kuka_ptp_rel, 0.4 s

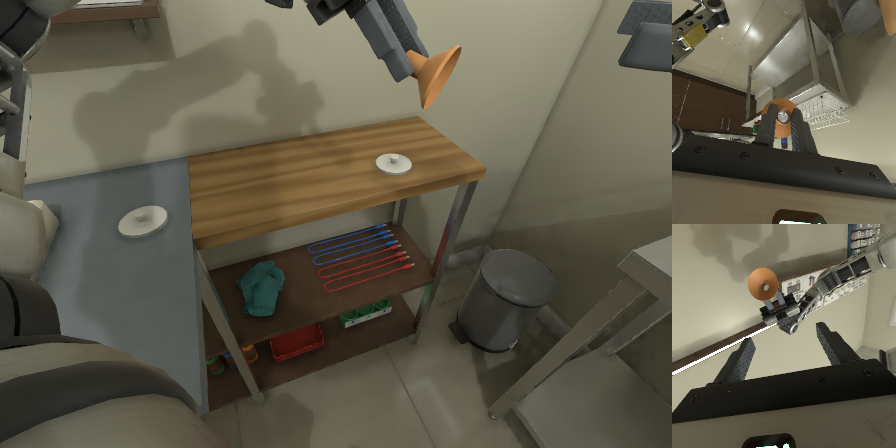R joints 93 51 -78 110 -15 32 -65, 410 2 347, 0 100 0, -100 0 0, 84. L joints 119 58 -92 96 133 -79 124, 439 172 298, 10 -63 -77, 98 -8 20, 20. Torso joints 375. Base. Head 33 43. Camera 109 45 393, 61 40 -68, 54 -84 0

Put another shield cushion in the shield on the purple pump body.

R: PTP_REL {A1 0.06, A2 -0.03, A3 -0.03, A4 0.02, A5 -0.02, A6 -0.04, A7 0.05}
L: PTP_REL {A1 -1.86, A2 -3.98, A3 4.49, A4 2.16, A5 10.31, A6 8.37, A7 12.55}
L: GRIP(0.0)
